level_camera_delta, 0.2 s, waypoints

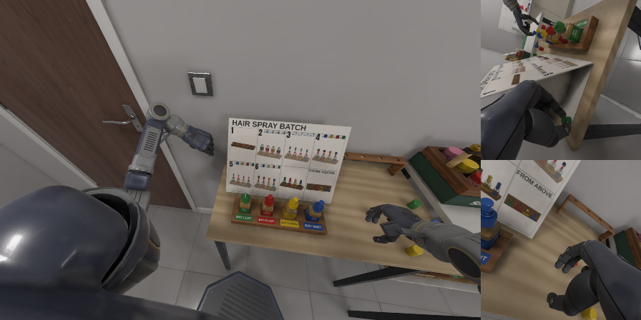R 398 488 167, 0 100 0, 29 0 96, 42, tips 15 18 124, 24 75 126, 6 75 125, -10 40 66, -21 39 60. L -133 486 480, 28 89 35, -84 6 53, 3, tips 15 -35 124, 16 -59 126, 6 -45 63, -10 -42 56, -22 -42 51. Base. Camera 592, 0 74 67, 100 0 0

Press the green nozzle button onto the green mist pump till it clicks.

R500500500500500500499t501500501i500500500m500500500r500500499l500500500 L499473453499506500498t501491498i501508497m500500500r501500500l501501501 B500500500
